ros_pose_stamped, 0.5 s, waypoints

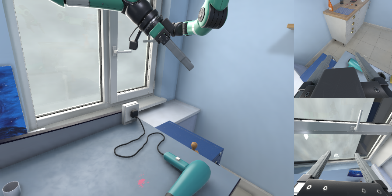R 448 -82 577, 66 74 -16, -16 -7 -98, 80. L -84 -44 508, -35 -68 -64, -89 46 0, 80. Base. Camera -517 240 587, 87 -33 -37, -33 -94 8
right_pose: {position: {x: 0.4479, y: -0.0816, z: 0.5771}, orientation: {x: -0.702, y: 0.298, z: -0.209, w: 0.613}}
right_gripper: {position: 0.0800}
left_pose: {position: {x: -0.0837, y: -0.0444, z: 0.5079}, orientation: {x: 0.473, y: -0.773, z: 0.220, w: 0.361}}
left_gripper: {position: 0.0800}
base: {forward: 0.0000, left: 0.0000, turn_left: 0.000}

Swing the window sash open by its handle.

right_pose: {position: {x: 0.4130, y: -0.0044, z: 0.5768}, orientation: {x: -0.717, y: 0.253, z: -0.172, w: 0.627}}
left_pose: {position: {x: -0.0839, y: -0.0449, z: 0.5081}, orientation: {x: 0.475, y: -0.771, z: 0.223, w: 0.360}}
base: {forward: 0.0304, left: -0.0232, turn_left: -0.093}
